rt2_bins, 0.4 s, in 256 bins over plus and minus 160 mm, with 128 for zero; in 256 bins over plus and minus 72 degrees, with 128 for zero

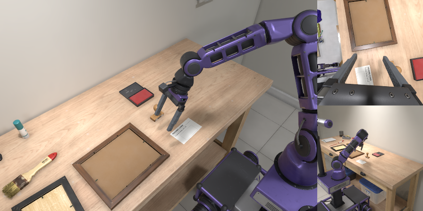R 465 242 118, 10 41 -91, 97 -23 0, 80. Camera 67 650 780, 50 -48 -72, -69 -72 0

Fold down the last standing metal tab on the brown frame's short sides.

0 119 122 141 127 128 121 0
